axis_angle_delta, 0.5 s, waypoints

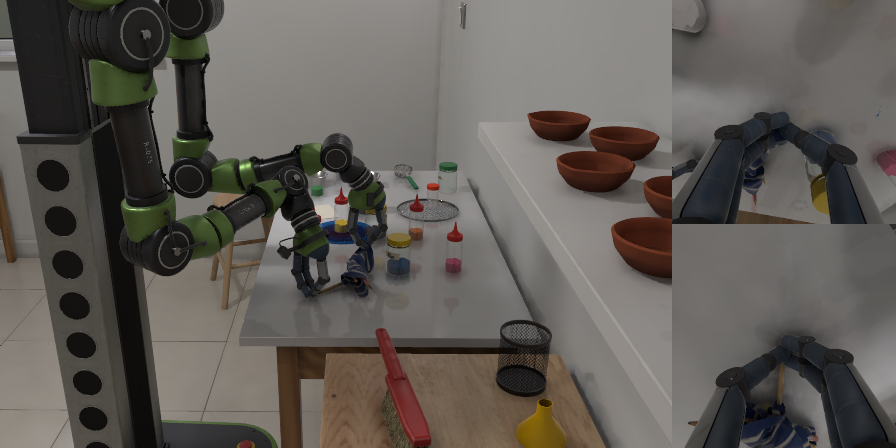R 350 36 16, 1 1 -100, -77 64 0, 0, tips 0 -3 144, 12 5 146, -12 5 146. L 463 212 55, 0 -9 -100, 97 25 -2, 0, tips 0 4 142, 12 -3 144, -12 -6 145. Base. Camera 507 -1347 728, -7 93 -37, 100 7 -1

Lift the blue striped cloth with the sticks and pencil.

right position: -1.1 -1.4 -0.4; rotation: -0.19 0.15 0.97 1.7; thumb: 0.0 0.5 -0.3; index: 0.0 -0.4 -0.2; middle: 0.0 -0.5 -0.2
left position: 0.0 0.0 0.0; thumb: 0.0 -0.5 -0.2; index: 0.0 0.3 -0.1; middle: 0.0 0.7 -0.3
base: 0.0 0.0 0.0
